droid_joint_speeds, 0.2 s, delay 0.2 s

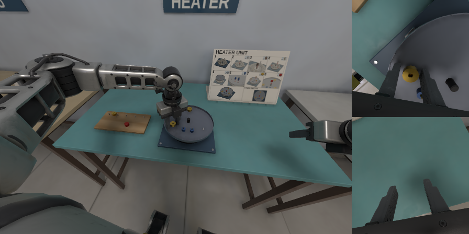R joints 57 77 -56 128 -119 71 48, 450 -299 955, 57 4 -82, 7 -100 0, 45. L joints 88 36 -97 99 -93 83 108, 448 137 878, 0 0 -100, 71 -71 0, 34. Torso joints 381. Base. Head 17 44. Camera 118 24 1257, 69 21 -70, 29 -96 0

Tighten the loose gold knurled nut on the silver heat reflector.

[0.00, 0.00, 0.00, 0.00, 0.00, 0.00, 0.00, 0.58, -0.01, -0.01, 0.00, 0.00, -0.01, 0.00, 0.01, 0.88, 0.000, 0.000, 0.000, 0.00, 0.00, 0.00]
